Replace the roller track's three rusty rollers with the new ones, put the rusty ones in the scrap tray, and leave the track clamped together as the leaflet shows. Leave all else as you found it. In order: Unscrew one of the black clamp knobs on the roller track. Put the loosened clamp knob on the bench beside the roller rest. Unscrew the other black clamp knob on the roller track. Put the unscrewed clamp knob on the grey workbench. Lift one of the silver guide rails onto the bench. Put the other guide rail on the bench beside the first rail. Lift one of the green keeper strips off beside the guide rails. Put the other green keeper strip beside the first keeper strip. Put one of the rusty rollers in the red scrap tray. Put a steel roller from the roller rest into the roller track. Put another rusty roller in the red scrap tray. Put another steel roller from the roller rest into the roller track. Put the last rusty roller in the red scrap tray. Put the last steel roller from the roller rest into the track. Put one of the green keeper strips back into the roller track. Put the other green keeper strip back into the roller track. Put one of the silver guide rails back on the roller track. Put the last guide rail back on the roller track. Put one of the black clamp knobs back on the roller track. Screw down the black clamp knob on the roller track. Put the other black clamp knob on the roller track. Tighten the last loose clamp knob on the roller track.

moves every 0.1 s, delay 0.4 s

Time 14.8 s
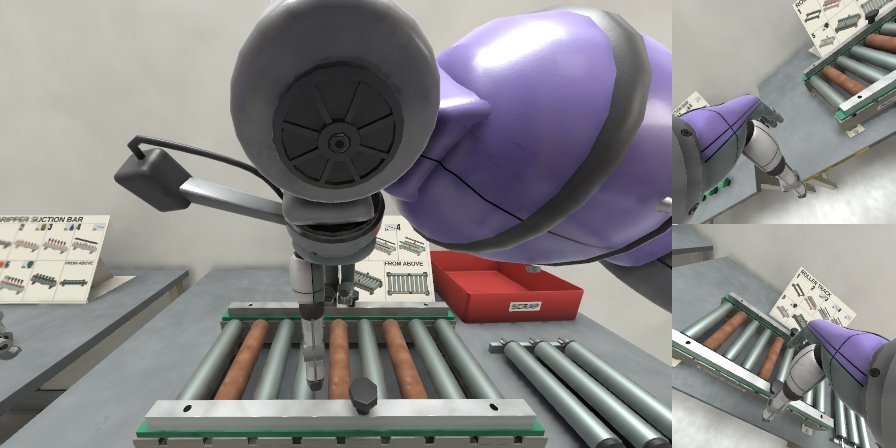C514 R490541301500600500500500600072t515488623i515605624m506544579r490540571e562513288 L398551288500600500500500400096t515512623i521394624m504394625r487393622e369555219 E500514

R504506502500496500500t500512501i500488500e510499496
R505508502500495500500t500510500i500490500e514498495
R507511503500493500500t500510500i500495500e517499494
R508514504500492500500t500507500i499500500e520502494
R509516504500490500500t500510500i500489499m500500499r500501498
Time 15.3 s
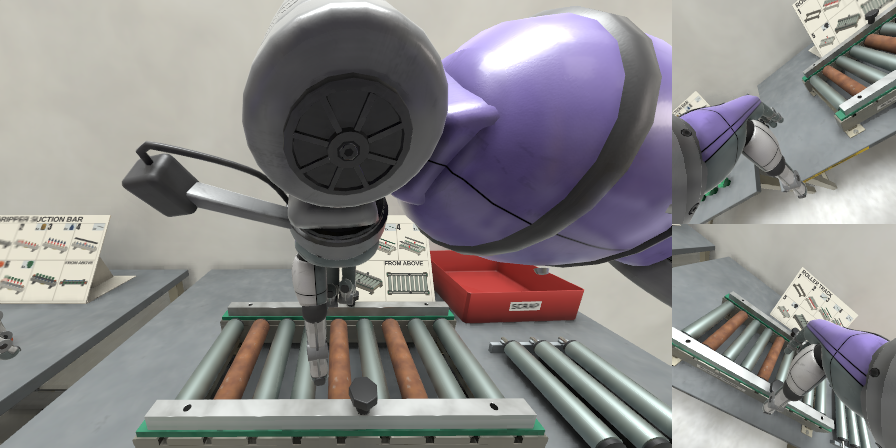C514 R491542302500600500498500600054t515497625i515590626m506544574r490540567e563513288 L398551288500600500500500400096t515512623i521394624m504394625r487393622e369555219 E500514

R509518504500489500500t500500499i500499500m500499500r500500499
R510519505500489500500t500502500m500499500
R511519506500489501500m500500501
R511520505500488501500
R511519505500488500500t500501500
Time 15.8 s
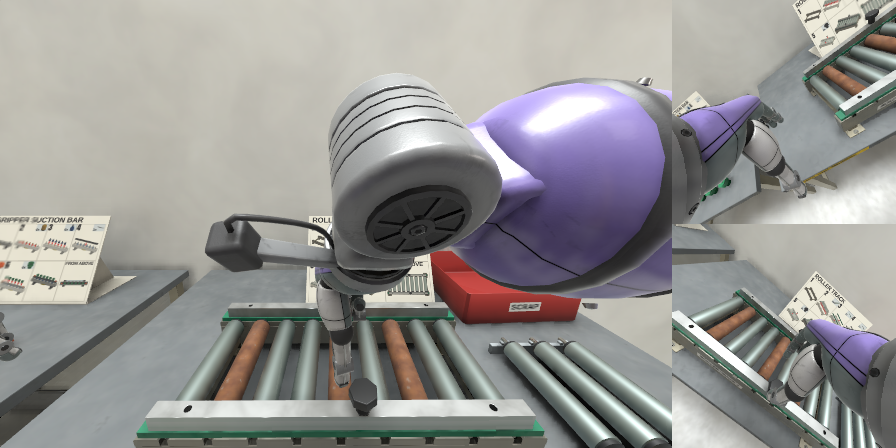C514 R495550304500600500482500598036t515511625i515579625m506544574r490540566e573515285 L398552288500600500500500400096t515512623i521394624m504394625r487393622e369555219 E500514

R509516505500490500500
R508514504500492500500
R506512503500493500500
R505509502500495500500
R504506502500497500500
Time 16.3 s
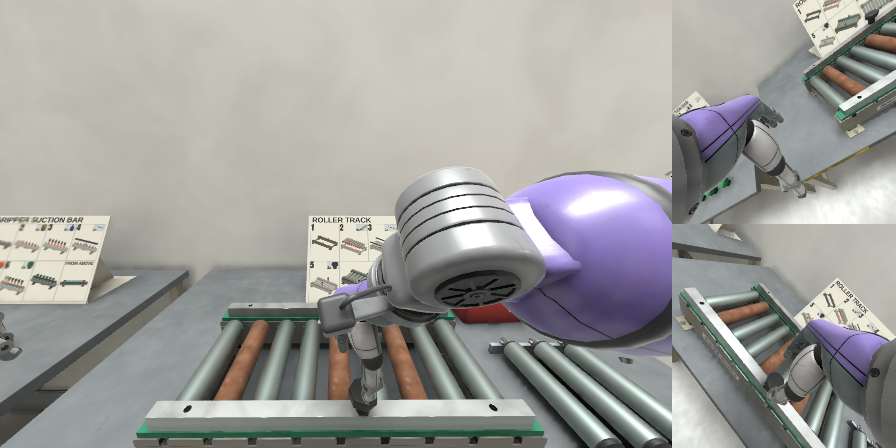C514 R501561306500600500461500592037t515511625i515582626m506543575r490540566e584526283 L398552288500600500500500400096t515512623i521394624m504394625r487393622e369555219 E500514

R502503501500497500500
R501501501
hold
R500500500
hold
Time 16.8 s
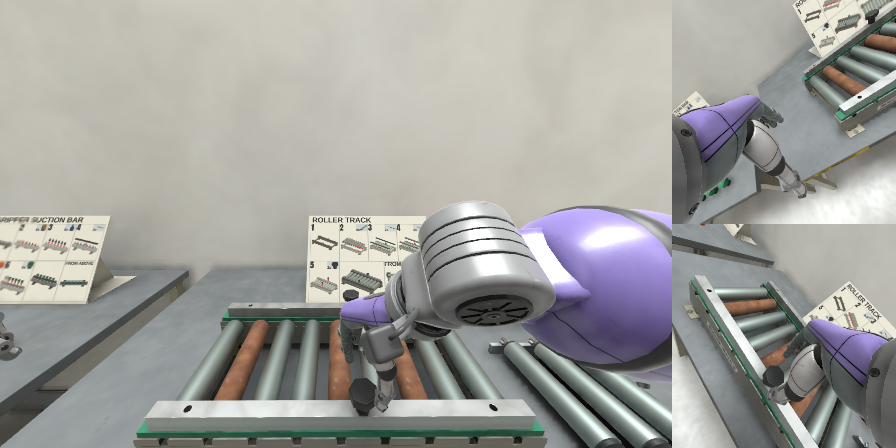C514 R504566308500600500452500588037t515511625i515582626m506544575r490540566e590532280 L398552288500600500500500400096t515512623i521394624m504394625r487393622e369555219 E500514

E499503
E499521
E500549
E500576
E500586
E500575
hold
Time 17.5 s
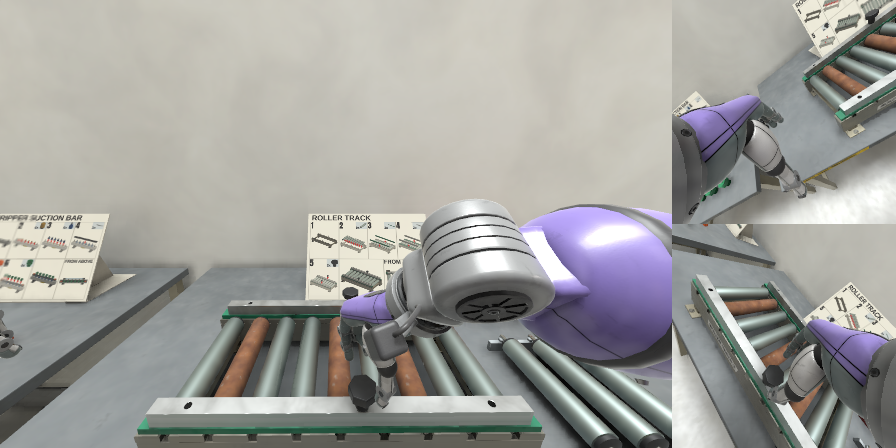C515 R504566308500600500451500587037t515511625i515582626m506544575r490540566e590532280 L398551288500600500500500400096t515512623i521394624m504394625r487393622e369555219 E500516

hold
hold
hold
hold
hold
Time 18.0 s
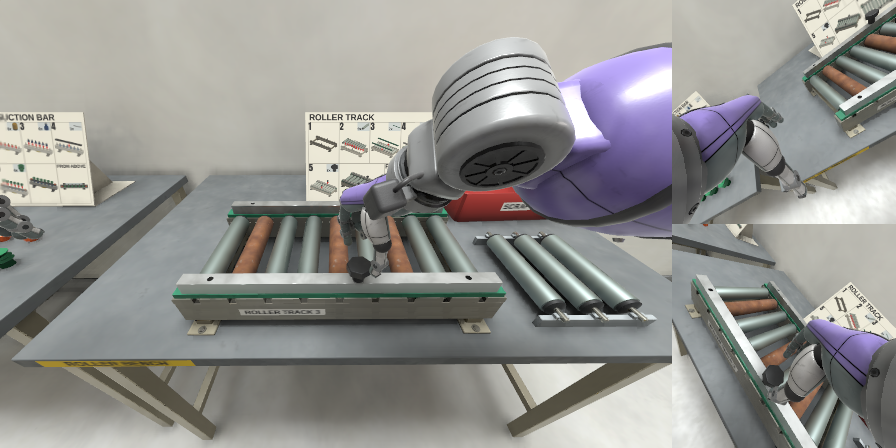C536 R508557310500600500451500587037t515511625i515582626m506544575r490540566e595523282 L403542290500600500500500400096t515512623i521394624m504394625r487393622e375546220 E500537

hold
R500502500
R500503500
R500505500
R500506499
R500509499
R499511500
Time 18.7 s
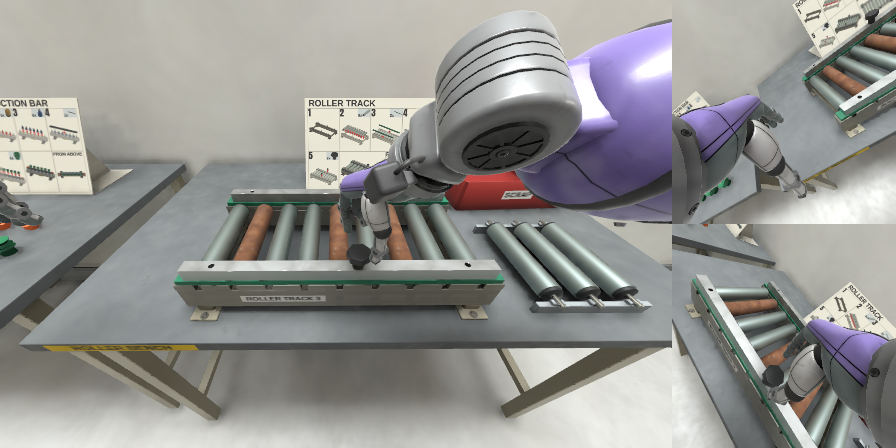C539 R508556311500600500451500587037t515511625i515582626m506544575r490540566e595522283 L403541290500600500500500400096t515512623i521394624m504394625r487393622e375545221 E500539

R499510500
R499507500
R500505500
R500504500
hold
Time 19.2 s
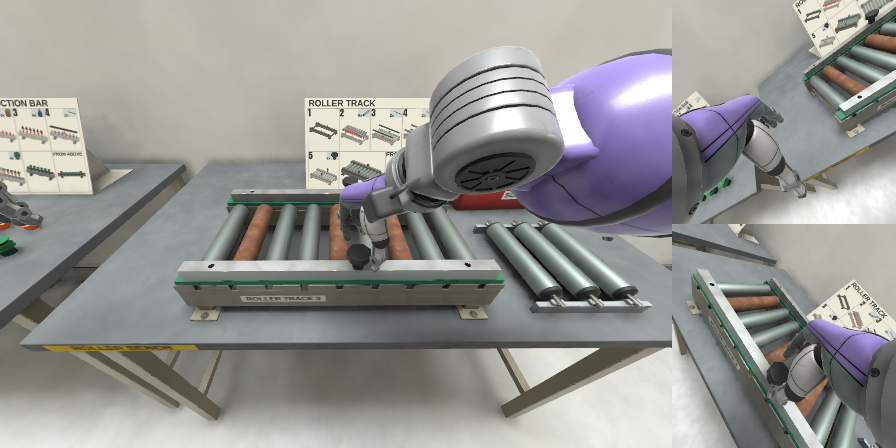C538 R509560311500600500451500587037t515511625i515582626m506544575r490540566e597524284 L404541291500600500501500400096t515512623i521394624m504394625r487393622e376545221 E500539

hold
hold
Rt500504500i500495500
hold
Rt500504500i500495500
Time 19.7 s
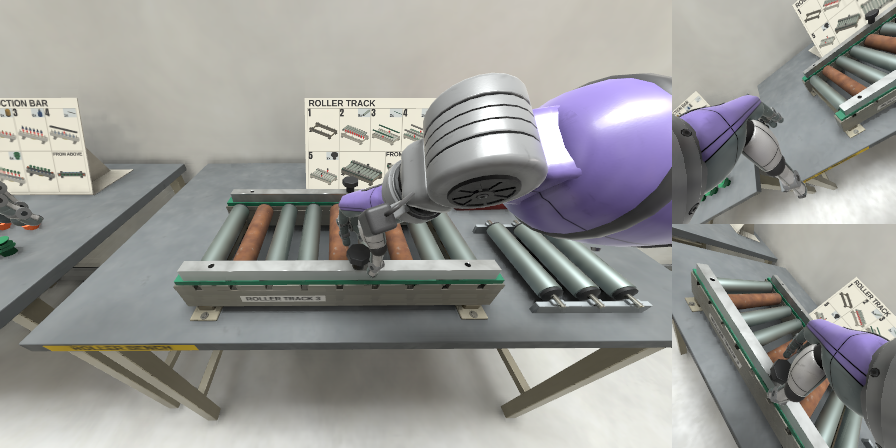C539 R508563310500600500451500587037t515511625i515582626m506544575r490540566e595526283 L403541290500600500500500400096t515512623i521394624m504394625r487393622e375545221 E500539

Rt500504500i500495500
Rt500504500i500495500
Rt500504500i500495500
Rt500504500i500495500
Rt500505500i500494500
Rt500505500i500499500
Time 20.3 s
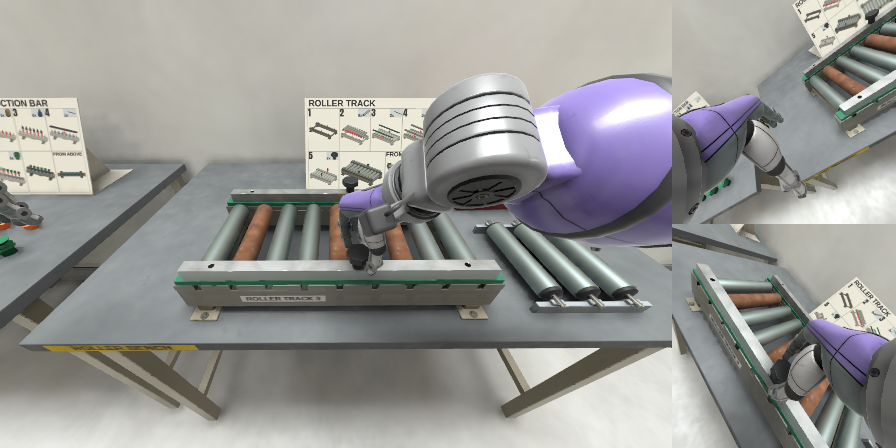C539 R508563310500600500451500587029t515516625i515576626m506544575r490540566e595526283 L403541290500600500500500400096t515512623i521394624m504394625r487393622e375545221 E500539

Rt500501500
Rt500504499i501494499m500500499
Rt500508498i501489498m500500497r500501498
Rt500512497i501486497r500500497
Rm500500497
Ri501487497m500500497r500500497
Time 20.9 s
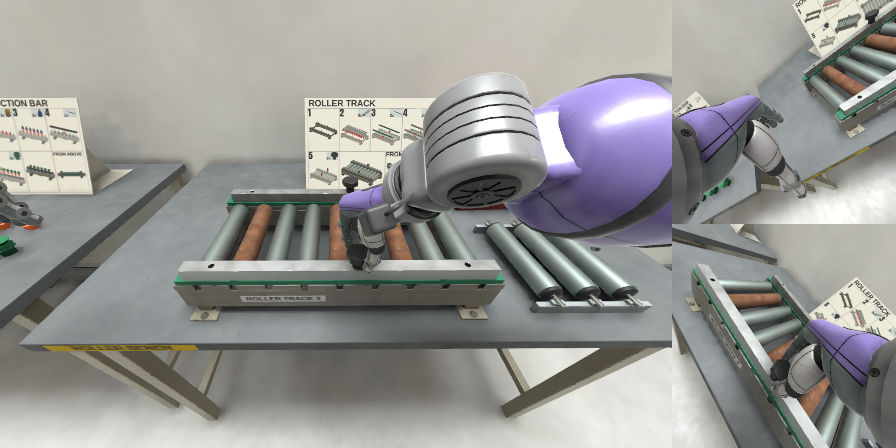C539 R508563310500600500451500587022t516521625i515572626m506544574r490540566e595526283 L403541290500600500500500400096t515512623i521394624m504394625r487393622e375545221 E500539

Rm500500497r500500497
Rm500500497
Rm500500497r500500497
hold
Rm500500497r500501497
hold
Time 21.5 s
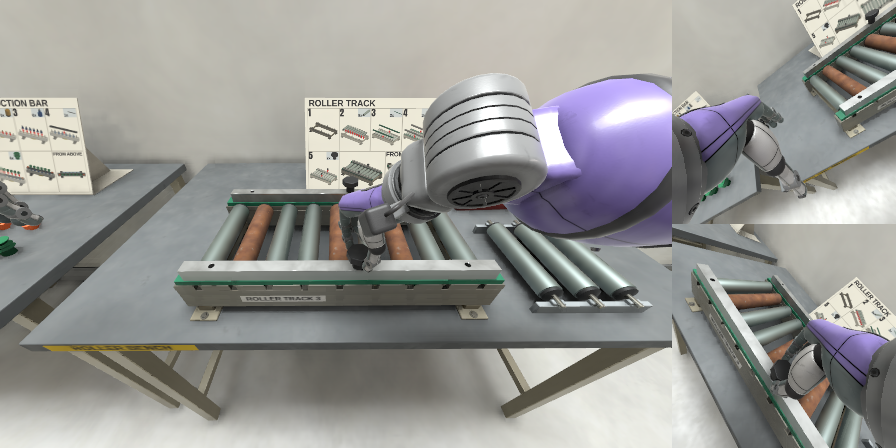C539 R508563310500600500451500587020t515522624i515571625m506544569r490540561e595526283 L403541290500600500500500400096t515512623i521394624m504394625r487393622e375545221 E500539

Rm500500497
Rr499501499
hold
Rm500501499r500501499
hold
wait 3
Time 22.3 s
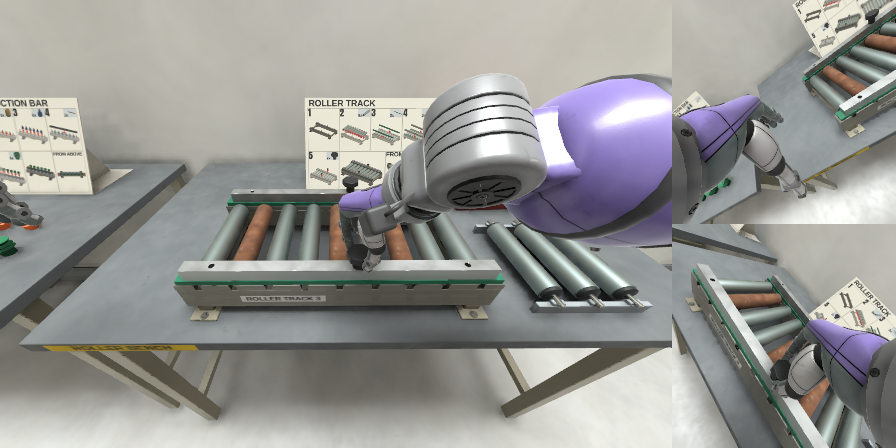C539 R508563310500600500451500587021t515522624i515571625m506544563r490542556e595526283 L403541290500600500500500400096t515512623i521394624m504394625r487393622e375545221 E500539

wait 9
Rt500506499i501493499
Rt500499500i500499500
Ri500501500
Rt500498500i500502500
Rt500498500i500502500
Rt500497500i500502500
Ri500503500
Rt500498500i500503500m500499503r500499502
Rm500500506r500499505
Rm500498507r500498506
Rm500500506r500499506
Rm500500505r500499505
hold
Rm500500503r500500502
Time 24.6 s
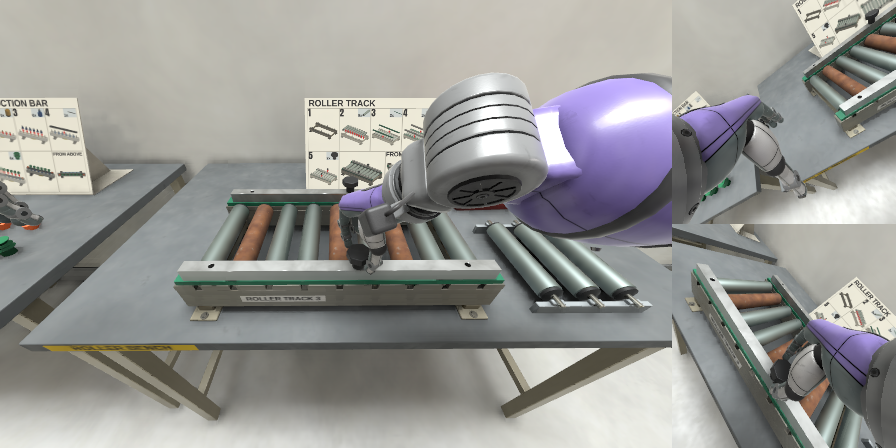C539 R508563310500600500451500587028t515517624i515577626m506544567r490541559e595526283 L403541290500600500500500400096t515512623i521394624m504394625r487393622e375545221 E500539

hold
Rm500500501
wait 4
R500500500500507500500
R500500500500519500500
R499500500500528500500
R499500500500530500500
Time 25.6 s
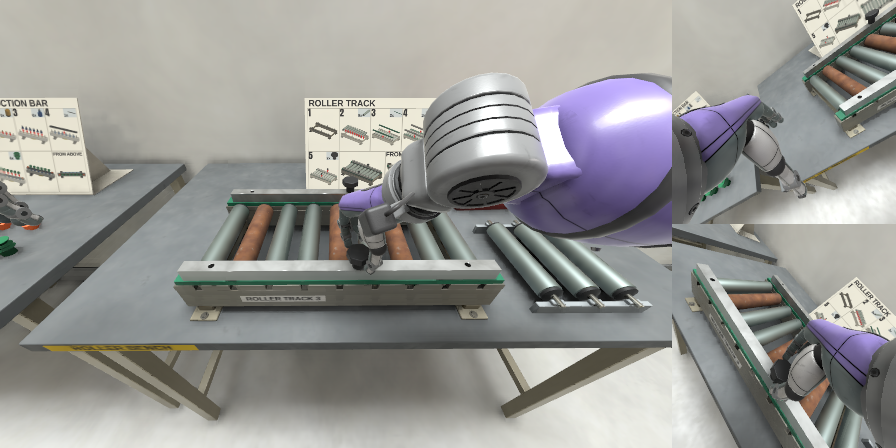C539 R508563310500600500451500587028t515517624i515577626m506544574r490540566e595526283 L403541290500600500500500400096t515512623i521394624m504394625r487393622e375545221 E500539

R500500501500530499500
R500500501500531499500
R500500500500531500500
R500500500500530500500
R500500499500530499500
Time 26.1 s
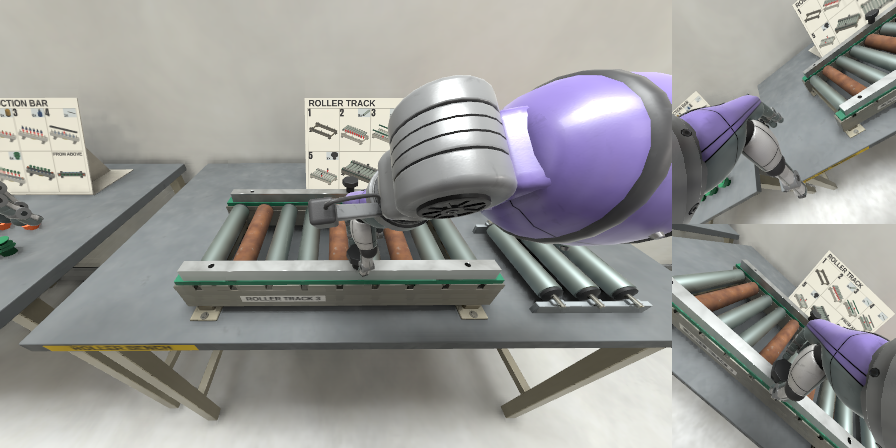C539 R508563310500600500485500599028t515517624i515577626m506544574r490540566e587523288 L403541290500600500500500400096t515512623i521394624m504394625r487393622e375545221 E500539

R499500500500531499500
R499500500500531499500
R500500500500530500500
R500500500500530500500
R500500501500530500500
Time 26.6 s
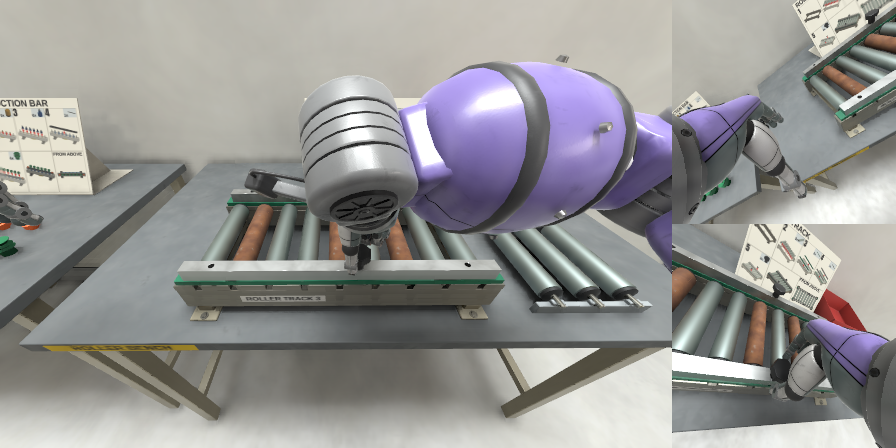C539 R508563310500600500542500591028t515517624i515577626m506544574r490540566e572521295 L403541290500600500500500400096t515512623i521394624m504394625r487393622e374545221 E500539

R500499500500530500500
R500499500499530500500
R499500500500530500500
R499500500500530500500
R500500501500530500500
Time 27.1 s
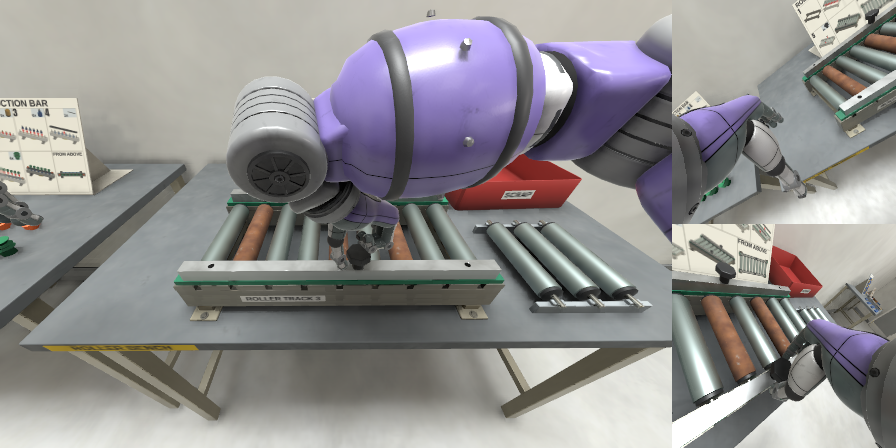C539 R508563311500600500585500553028t515517624i515577626m506544574r490540566e560508295 L403541290500600500500500400096t515512623i521394624m504394625r487393622e374545221 E500539

R501500501500530500500
R500500500499530500500
R500500500499531500500
R500501500500530500500
R501501500500529500500
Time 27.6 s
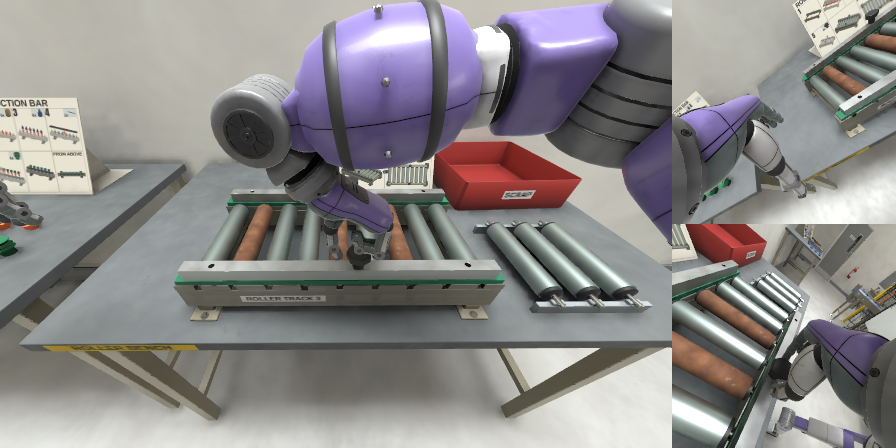C539 R508563311500600500600500497028t515517624i515577626m506544574r490540566e552503294 L403541290500600500500500400096t515512623i521394624m504394625r487393622e375545221 E500539

R501500500500529500500
R500500500500530500500
R500500499500530500500
R500500500500523500500
R500500500500511500500
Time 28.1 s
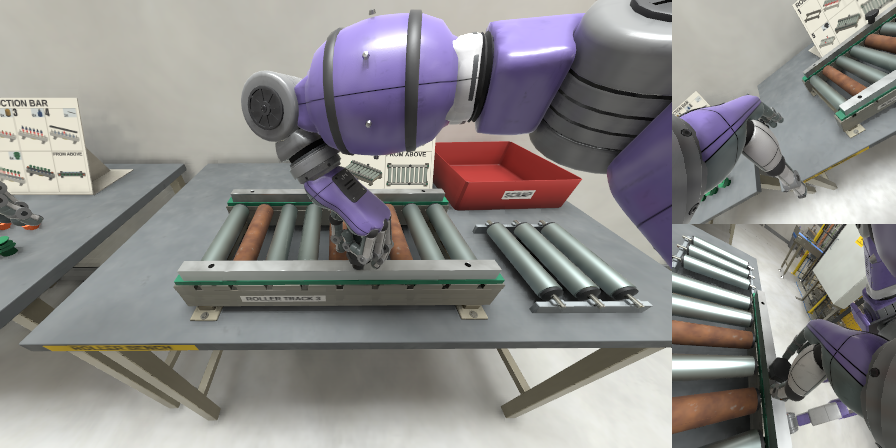C539 R508563310500600499582500442028t515517624i515577626m506544574r490540566e551505295 L403541290500600500500500400096t515512623i521394624m504394625r487393622e375545221 E500539

R500500500
hold
hold
hold
hold
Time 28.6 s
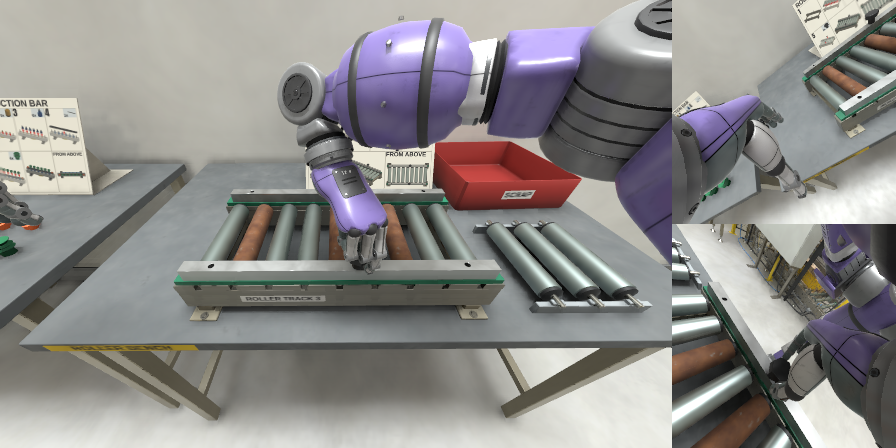C539 R508563310500600500549500413028t515517624i515577626m506544574r490540566e554507295 L403541290500600500500500400096t515512623i521394624m504394625r487393622e374545221 E500539

hold
Rt500505500i500494499
hold
Ri500494500
Rt500504500i500499500
Rt500502500i500498500
Rt500506499i501494499m500500498r500500499
Rt501510498i502490498m500500497r500500497
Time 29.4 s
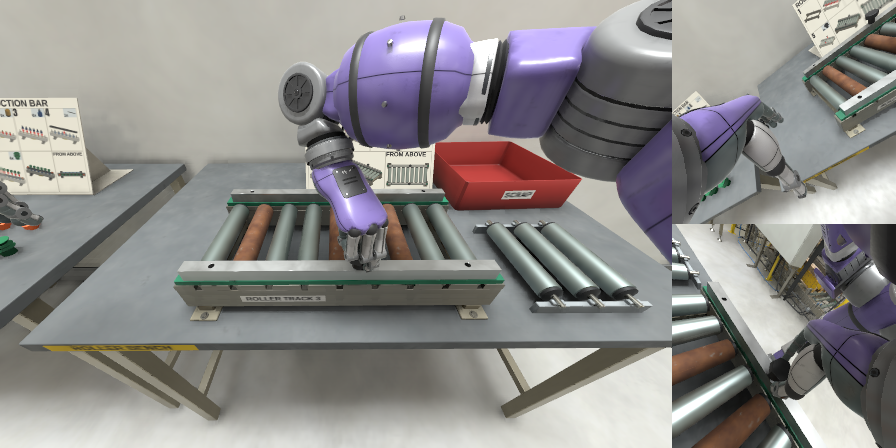C539 R508563310500600500549500413022t515521624i515573625m506544574r490540566e554507295 L403541290500600500500500400096t515512623i521394624m504394625r487393622e375545221 E500539

Ri502489498m500500497
Rt501511498i501488498m500500497r500500497
Rm500500497r500500497
Rm500500497
Rm500500497r500500497
hold
Rm500500497r500501497
hold
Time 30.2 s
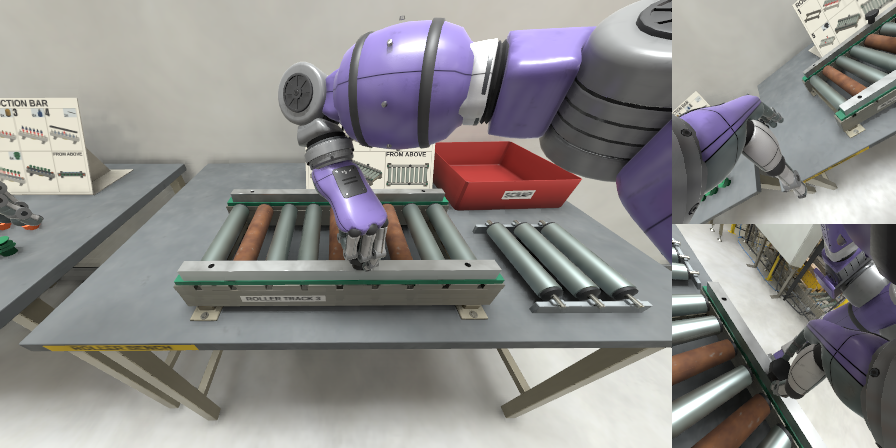C539 R508563310500600500549500413020t515522624i515571625m506544570r490540562e554507295 L403541290500600500500500400096t515512623i521394624m504394625r487393622e375545221 E500539

Rm500500497
Rr500501499
hold
Rm500501498
Rr499501499
hold
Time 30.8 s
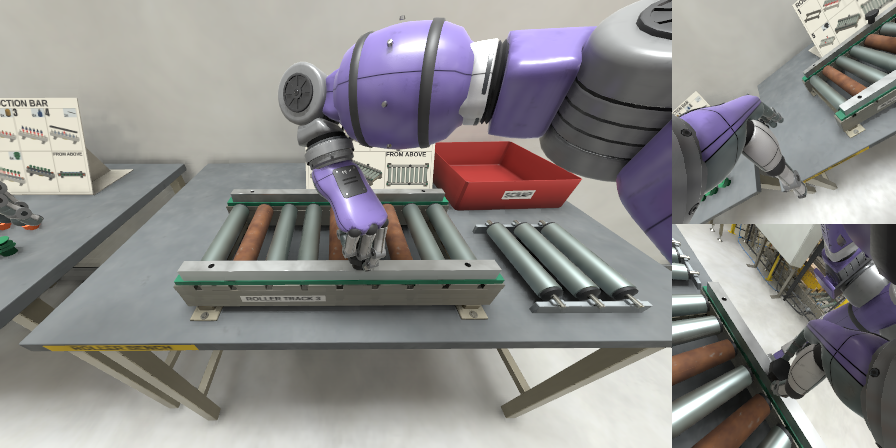C539 R508563310500600500549500413020t515522624i515571625m506544565r490541557e554507295 L403541290500600500500500400096t515512623i521394624m504394625r487393622e375545221 E500539

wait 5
R500500500500497500500
R500500500500490500500
R500500500500486500500
R500500500500485500500
R500500501500485500500
R500500501500485500500
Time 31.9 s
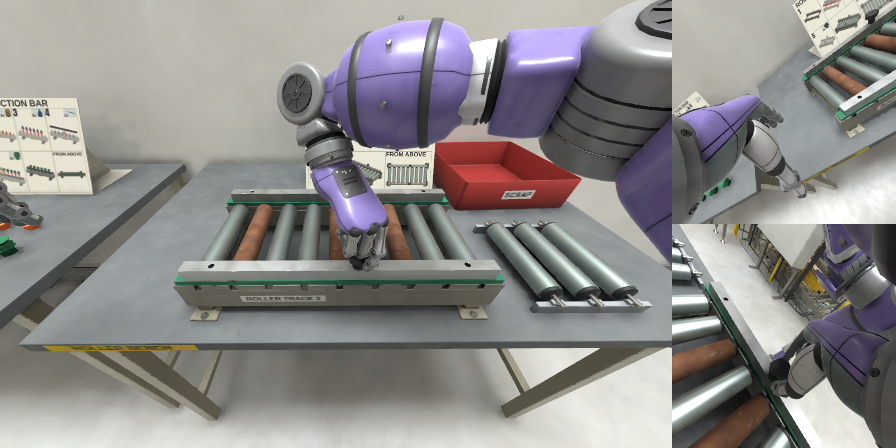C539 R508563310500600500553500415021t515522624i515571625m506545562r489543556e554507295 L403541290500600500500500400096t515512623i521394624m504394625r487393622e375545221 E500539

R500500500500484500500
R500500500500485500500
R500500500500485500500
R500500500500484500500
R500500500500484500500
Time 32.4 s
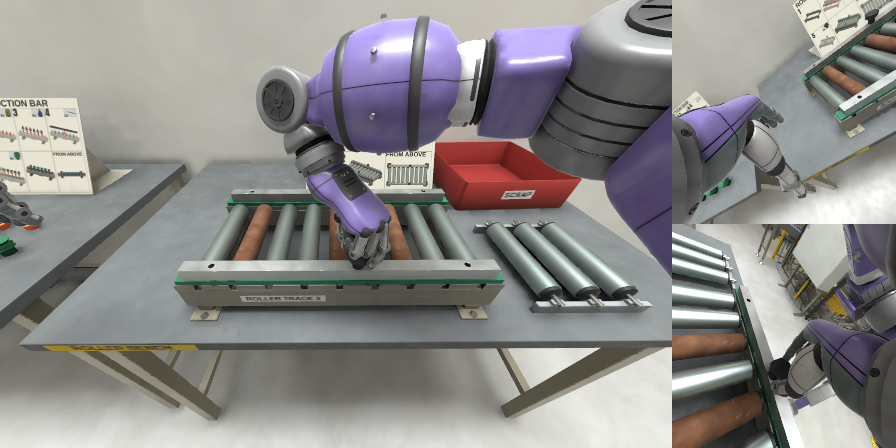C538 R509563311500600499575500434021t516523624i515572625m506545562r489543556e553506296 L404541291500600500501500400096t515512623i521394624m504394625r487393622e376545221 E500539

R500500500500485500500t499511498
R500500500500485500500
R500500501500485500500
R499500501501485500500
R500500500501485500500
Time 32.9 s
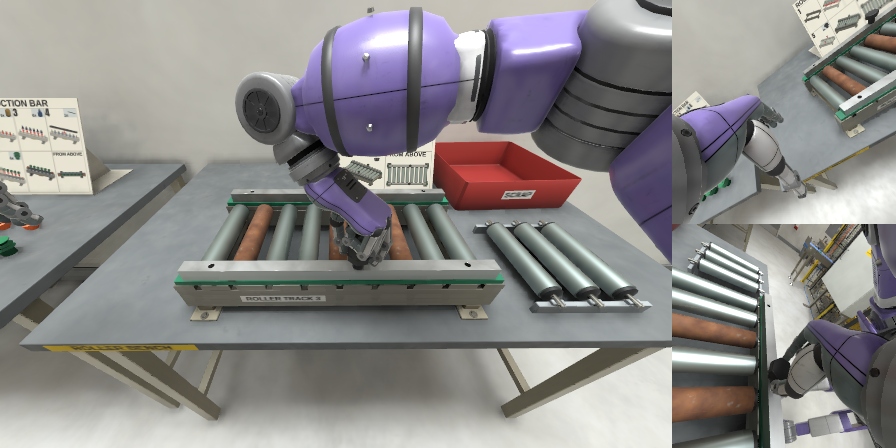C538 R509563311500600499591500459021t516523624i515572625m506545562r489543556e552504295 L404541291500600500501500400096t515512623i521394624m504394625r487393622e376545221 E500539

R500500500500485500500
R500500500500485500500
R500500500500489500500
R500500500500495500500
hold
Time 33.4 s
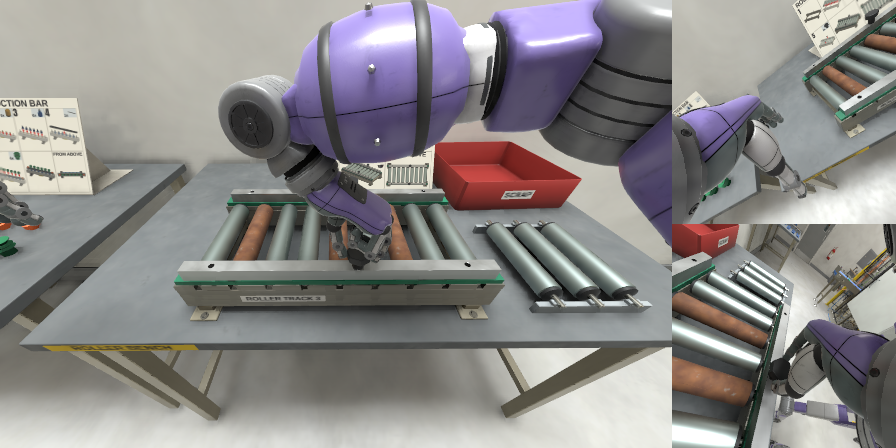C538 R509562311500600500599500486020t515523624i515572625m506545562r489543556e552503295 L404541291500600500501500400096t515512623i521394624m504394625r487393622e376545221 E500539

hold
R500500500500491500500
R500501501500475500500
R500500501500464501500
R500500500500461501500
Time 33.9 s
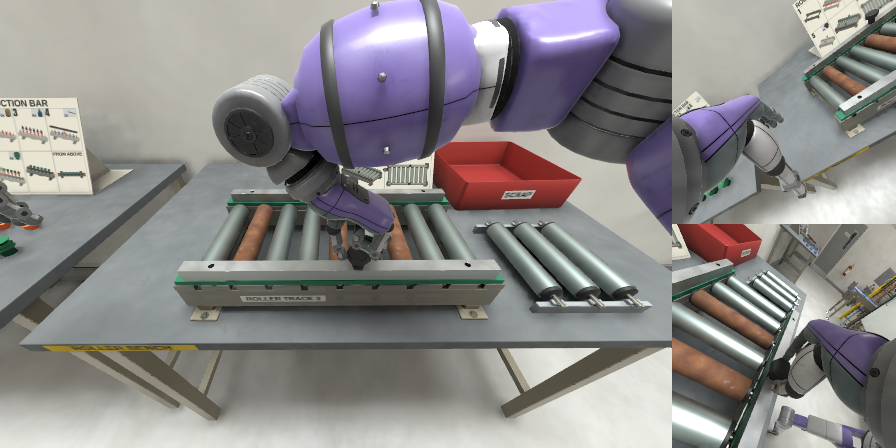C539 R508563310500600500600500499020t515523624i515572625m506545562r489543556e552502294 L403541290500600500500500400096t515512623i521394624m504394625r487393622e375545221 E500539

R500500500500460500500
R500500500500460500500
R500500500500461500500
R500500500500460500500
R500500501500460500500
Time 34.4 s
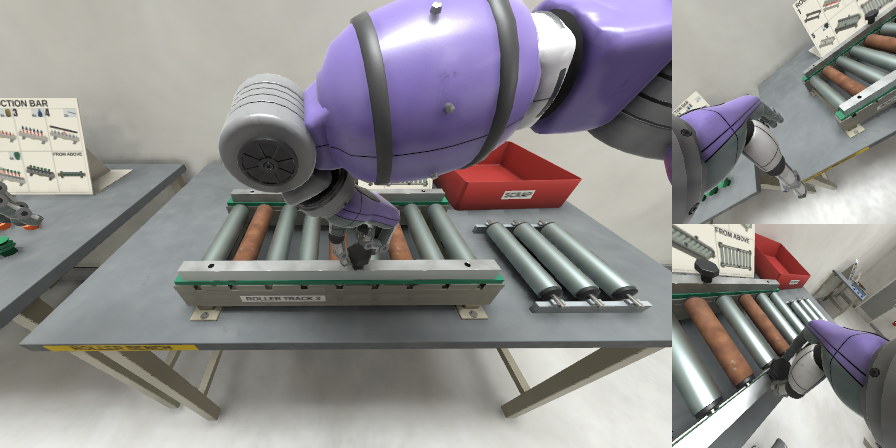C538 R510562311500600500585500552020t514523624i514572625m506545562r489543556e559501293 L404541291500600500501500400096t515512623i521394624m504394625r487393622e376545221 E500539

R500500501500461501500
R500500500500461501500
R500500500500460500500
R500500500500461500500
R500500500499461500500
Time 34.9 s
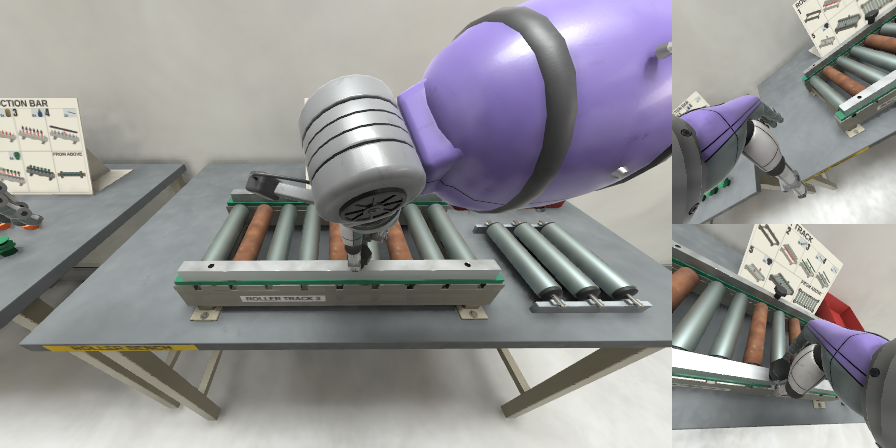C538 R510562311501600500526500596021t514523624i514572625m506545562r489543556e575502290 L404541291500600500501500400096t515512623i521394624m504394625r487393622e376545221 E500539

R500500500499461500500
R500500500500469501500
R500500500501484501500
hold
hold
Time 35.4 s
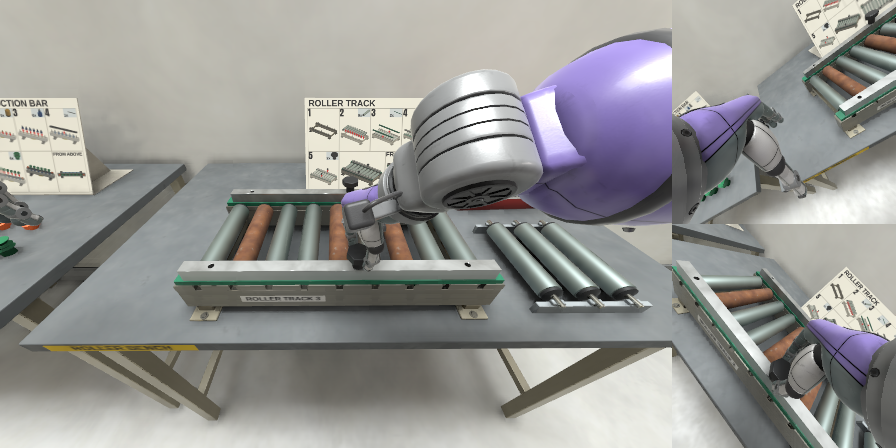C539 R509562311501600500454500589021t514523624i514572625m506545562r489543556e594511281 L403541290500600500500500400096t515512623i521394624m504394625r487393622e374545221 E500539

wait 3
R500499500
hold
R499498500
hold
R500500500
hold
